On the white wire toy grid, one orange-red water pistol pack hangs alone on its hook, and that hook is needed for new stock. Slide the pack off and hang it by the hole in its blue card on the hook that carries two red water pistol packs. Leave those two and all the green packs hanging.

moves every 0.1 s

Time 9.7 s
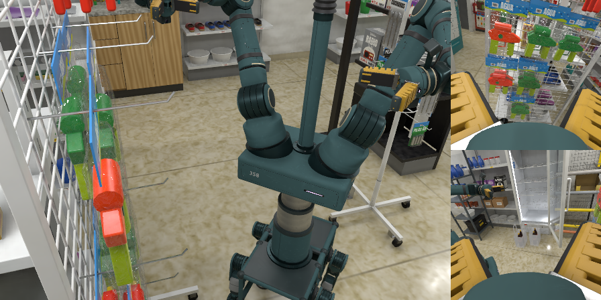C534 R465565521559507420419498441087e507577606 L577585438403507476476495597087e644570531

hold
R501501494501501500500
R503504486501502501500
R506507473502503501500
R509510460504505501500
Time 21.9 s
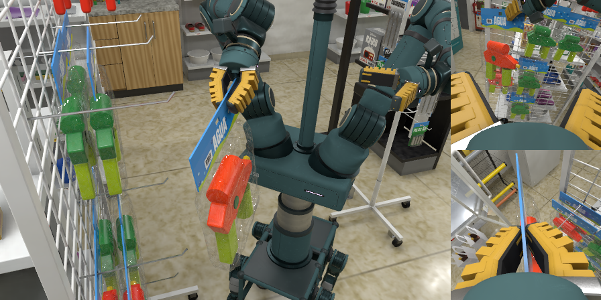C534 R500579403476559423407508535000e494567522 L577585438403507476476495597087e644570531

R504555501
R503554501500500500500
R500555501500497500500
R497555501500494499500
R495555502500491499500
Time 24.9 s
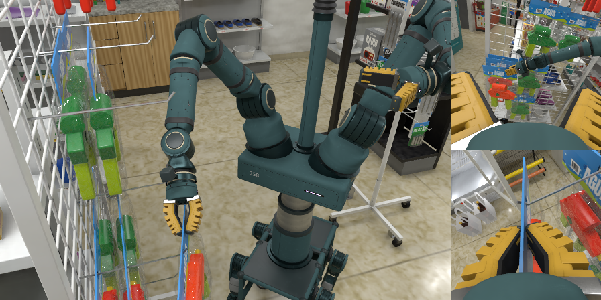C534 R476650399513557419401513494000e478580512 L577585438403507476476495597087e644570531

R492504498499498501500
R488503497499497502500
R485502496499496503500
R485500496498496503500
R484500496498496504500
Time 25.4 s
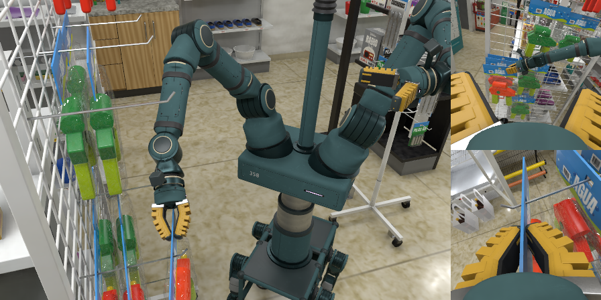C534 R470651397515556418401509488000e475582510 L577585438403507476476495597087e644570531

R483500496498496504500
R484500496498496504500
R485501496499496504500
R488503497499497503500
R492506498499498502500
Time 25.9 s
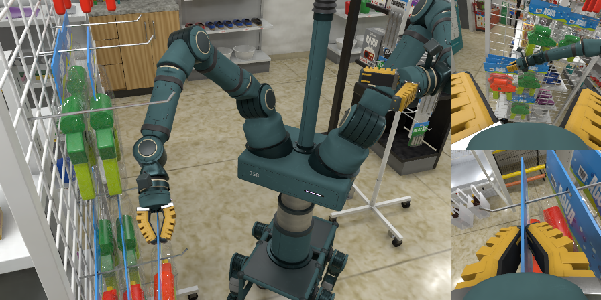C534 R462652395517555418402502481000e473585508 L577585438403507476476495597087e644570531

R494508500499500502500
R497508500
hold
R500503500
hold
hold
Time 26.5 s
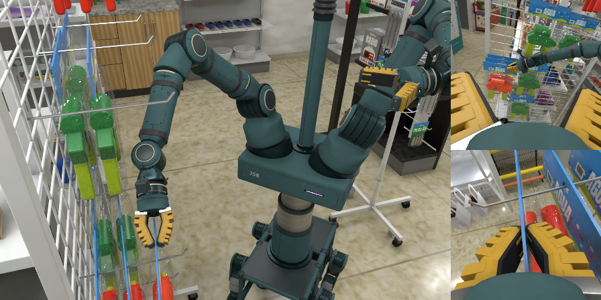C534 R461655395516554418402500481000e471588507 L577585438403507476476495597087e644570531

R499501501500500500522
hold
hold
hold
R501499499
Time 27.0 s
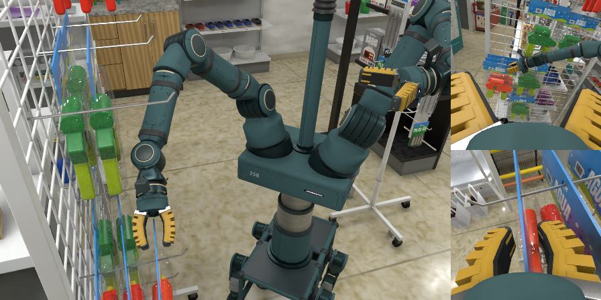C534 R461655395516554418402500481030e470588508 L577585438403507476476495597087e644570531

hold
R500498501500503500500
R500496505500508500500
R500490510500511500500
R500483514500512500500
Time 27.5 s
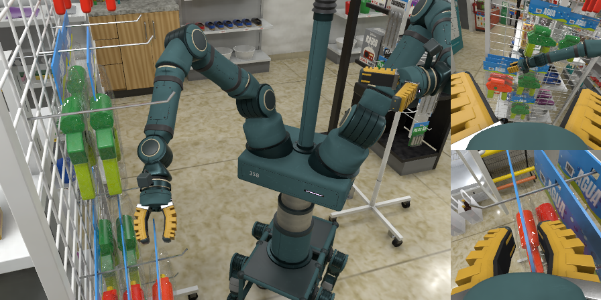C534 R461653397508554416400500490030e471586511 L577585438403507476476495597087e644570531

R502478516500511500500
R506477518500509500500
R519480518500505500500
R533484518
R545487518e505489520
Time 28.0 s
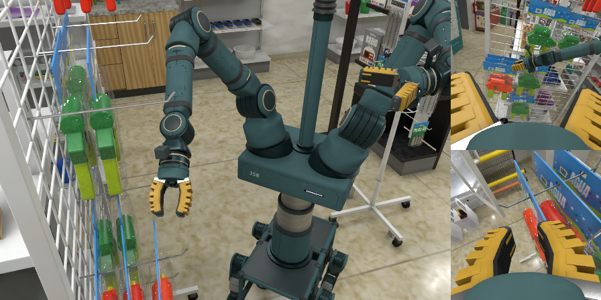C534 R471642407497554416400500503030e473578522 L577585438403507476476495597087e644570531

R549489518e509488517
R548489517e511488514
R543490515e512489511
R535492513e511490508
R526494510501500500500e509493506
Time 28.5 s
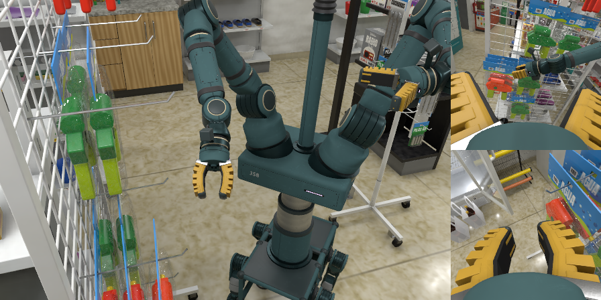C534 R493636416497554416400500503030e478572530 L577585438403507476476495597087e644570531

R516496506
R507499502
hold
hold
hold
